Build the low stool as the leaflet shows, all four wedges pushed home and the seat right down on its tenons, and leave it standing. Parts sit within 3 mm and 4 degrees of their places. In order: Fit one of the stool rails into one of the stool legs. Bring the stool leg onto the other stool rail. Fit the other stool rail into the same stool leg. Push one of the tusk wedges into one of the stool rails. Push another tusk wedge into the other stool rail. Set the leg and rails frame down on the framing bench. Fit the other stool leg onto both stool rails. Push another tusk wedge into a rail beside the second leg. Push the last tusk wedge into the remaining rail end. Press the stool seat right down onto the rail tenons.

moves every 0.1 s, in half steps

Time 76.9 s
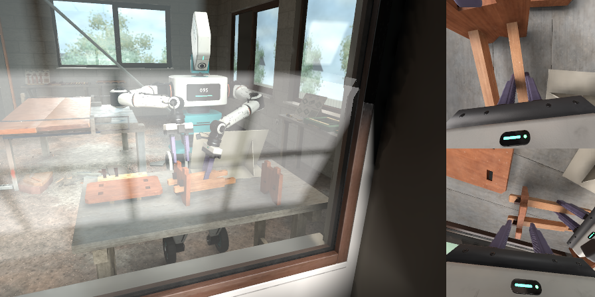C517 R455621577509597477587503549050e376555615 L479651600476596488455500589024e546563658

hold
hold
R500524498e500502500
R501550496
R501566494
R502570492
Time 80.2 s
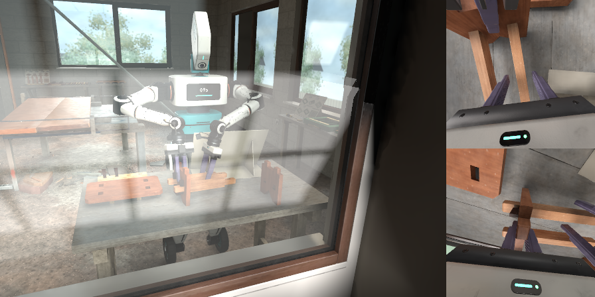C517 R455644575509597476588504548020e379564614 L479651600476596488455500589064e546563658

L501486502
L507460504
L526436504499508498500
L549422503493522494500
L577424498489540487500e548446522
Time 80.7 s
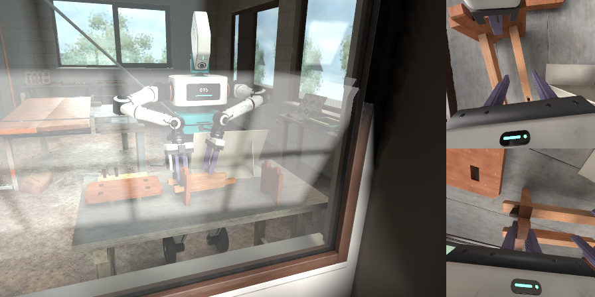C517 R455644575509597476588504548020e379564615 L485639601478597487462504592064e552556660

L602434487484556480500e549452526
L615444474483568475500e542466524
L616446460484576472500e528474519
L616450451487580470500e516478512
L615454447487580468500e510480509
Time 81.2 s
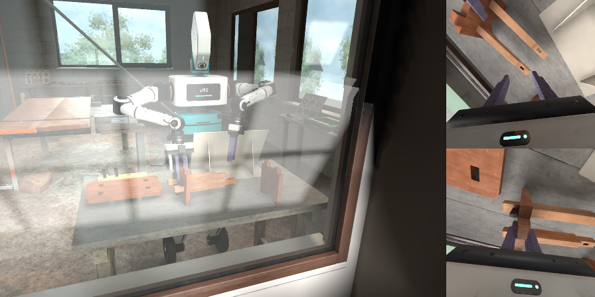C517 R455644575509597476588504548020e379564615 L515623593490598483527519594064e562546666

L618464452489580467500e509488506
L623474459492578465500e512494509
L624490470493572468500e520500513
L621506483496564472500e526506519
L600514493499550477500
